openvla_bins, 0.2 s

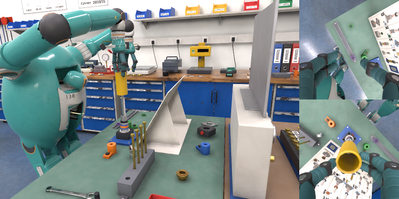R -130 -122 953, 4 96 26, -43 -22 87, 41, tips 0 -31 145, 12 27 147, -12 27 146. L -114 -178 1229, 4 96 26, 66 17 -73, 44, tips 0 31 145, 12 -30 147, -12 -30 147. Base. Camera 457, -4 -96 -26

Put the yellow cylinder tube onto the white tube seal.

128 138 131 128 128 129 55 128 128 128 128 128 128 128 128 128 128 128 128 128 128 128 89 128 128 128 128 128 128 128 128 128 128 128 128
